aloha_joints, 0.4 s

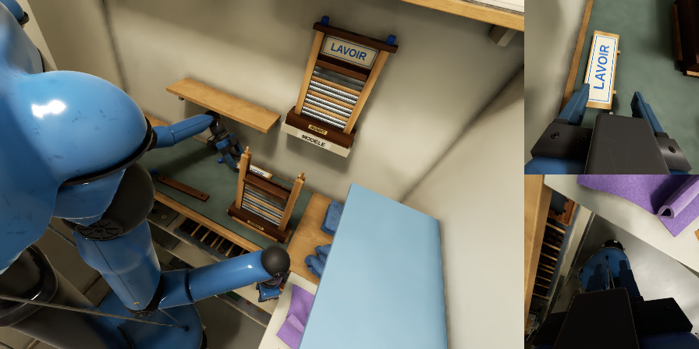R joints 35 -8 118 0 -110 0, 320 -385 902, 0 0 -100, -58 -82 0, 26. L joints 3 33 55 44 -81 -82, 664 90 928, 17 -68 -71, -97 -25 1, 71. Torso joints 752. Base. Camera 39 -481 1696, 59 40 -70, 67 -73 15
[0.048, 0.584, 0.960, 0.770, -1.417, -1.438, 0.75, 0.616, -0.147, 2.067, 0.001, -1.923, -0.001, 0.28, 0.752, 0.000, 0.000, 0.000]

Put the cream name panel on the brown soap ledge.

[0.035, 0.664, 0.820, 0.699, -1.348, -1.437, 0.75, 0.615, -0.147, 2.067, 0.001, -1.923, -0.001, 0.28, 0.752, 0.000, 0.000, 0.000]
